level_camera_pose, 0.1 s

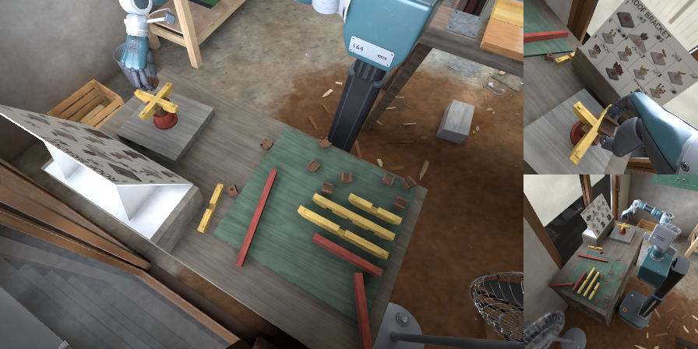R -356 652 680, 1 100 0, -22 0 -98, 29, tips 15 23 124, 24 68 126, 7 68 125, -10 42 56, -22 41 51. Base. Camera 1707, 0 88 47, 100 0 0
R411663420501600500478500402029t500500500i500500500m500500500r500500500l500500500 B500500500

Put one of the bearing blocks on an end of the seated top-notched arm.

R398662423500600500462500408015t501512497i499494499m500494498l501499501
